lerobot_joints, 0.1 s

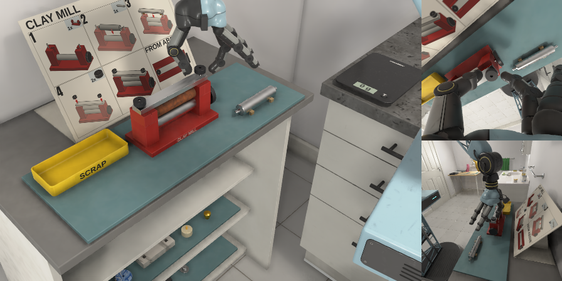R joints -15 33 -30 107 22 46 109, 685 -87 150, 0 0 -100, -72 -70 0, 39, tips 0 -32 176, 30 124 157, 0 30 178, -30 124 157. Torso joints 530. Camera 101 723 736, 44 -64 -63, -82 -57 1
{"j1.pos": -15.0, "j2.pos": 32.7, "j3.pos": -29.8, "j4.pos": 107.2, "j5.pos": 22.2, "j6.pos": 46.0, "j7.pos": 109.2, "grip.pos": 25, "thumb_x.pos": 0.0, "thumb_y.pos": -31.9, "thumb_z.pos": 176.1, "index_x.pos": 30.3, "index_y.pos": 124.3, "index_z.pos": 157.2, "middle_x.pos": 0.0, "middle_y.pos": 30.0, "middle_z.pos": 178.3, "ring_x.pos": -30.3, "ring_y.pos": 124.5, "ring_z.pos": 156.9, "t1.pos": 530.0}

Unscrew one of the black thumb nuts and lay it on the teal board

{"j1.pos": -17.0, "j2.pos": 33.3, "j3.pos": -32.2, "j4.pos": 107.2, "j5.pos": 23.5, "j6.pos": 46.3, "j7.pos": 117.2, "grip.pos": 18, "thumb_x.pos": 0.0, "thumb_y.pos": -25.9, "thumb_z.pos": 176.1, "index_x.pos": 30.3, "index_y.pos": 124.2, "index_z.pos": 157.3, "middle_x.pos": 0.0, "middle_y.pos": 24.0, "middle_z.pos": 178.3, "ring_x.pos": -30.3, "ring_y.pos": 124.0, "ring_z.pos": 157.3, "t1.pos": 530.0}
